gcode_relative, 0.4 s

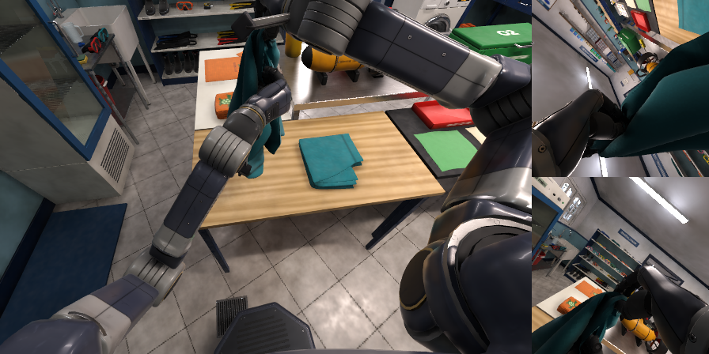R 598 -140 1420, 64 7 -77, 76 8 64, 1, tips 18 42 123, 24 59 127, 4 57 125, -13 50 122, -28 51 109. L 559 -131 1322, 100 0 -1, 0 100 0, 0, tips 15 -40 126, 21 -52 126, 3 -49 125, -12 -47 122, -28 -49 109. Base. Camera 92 -32 1604, 59 -12 -80, -22 -98 -1

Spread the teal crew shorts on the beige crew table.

T1 G91 G1 X0.0 Y0.0 Z0.0 A0.0 B0.0 C0.0 S0.0
